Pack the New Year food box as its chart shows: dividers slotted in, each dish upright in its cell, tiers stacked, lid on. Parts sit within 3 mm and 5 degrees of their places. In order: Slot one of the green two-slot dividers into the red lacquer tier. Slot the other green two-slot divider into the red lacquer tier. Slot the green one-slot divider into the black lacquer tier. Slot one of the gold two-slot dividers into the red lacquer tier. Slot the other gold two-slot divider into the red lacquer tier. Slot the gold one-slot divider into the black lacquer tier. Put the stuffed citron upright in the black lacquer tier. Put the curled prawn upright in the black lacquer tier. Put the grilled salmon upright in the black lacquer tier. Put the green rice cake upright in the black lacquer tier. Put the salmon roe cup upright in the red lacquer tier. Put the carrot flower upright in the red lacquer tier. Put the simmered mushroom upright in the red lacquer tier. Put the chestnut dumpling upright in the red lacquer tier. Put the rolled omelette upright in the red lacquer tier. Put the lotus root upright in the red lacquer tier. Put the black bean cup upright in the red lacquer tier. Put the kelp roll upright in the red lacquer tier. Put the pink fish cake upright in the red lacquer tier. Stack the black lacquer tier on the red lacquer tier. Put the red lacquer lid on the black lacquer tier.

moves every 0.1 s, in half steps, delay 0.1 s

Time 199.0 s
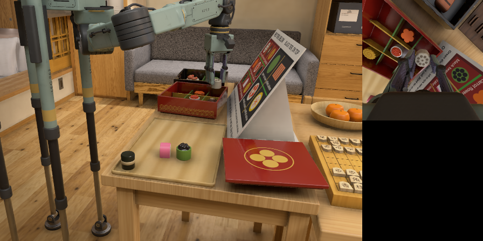C521 R533572532500600500590500543035e473525466

R501534503
R501530498
R501530498
R500528500
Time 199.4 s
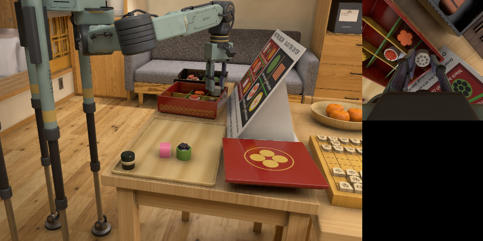C521 R533580532500600500589500546036e473529466

R500518500
hold
R500500500
hold
hold
